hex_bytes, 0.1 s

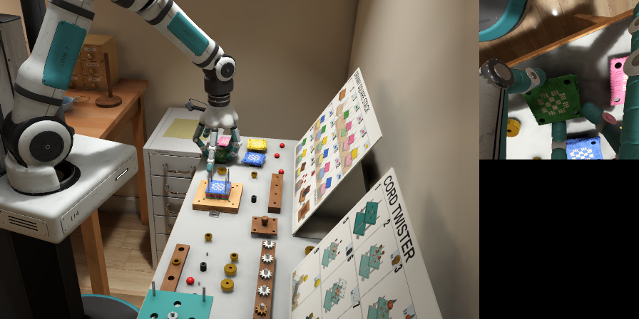R -41 635 1165, 1 100 0, 99 -1 11, 54, tips 0 -36 146, 101 -33 139, 20 28 146, -21 29 147, -97 -32 142. Base. Camera 658, 1 49 87, 100 -3 0

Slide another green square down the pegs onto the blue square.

7F58057E6800800800C04800800800800800800800800800800800800800800800800800800
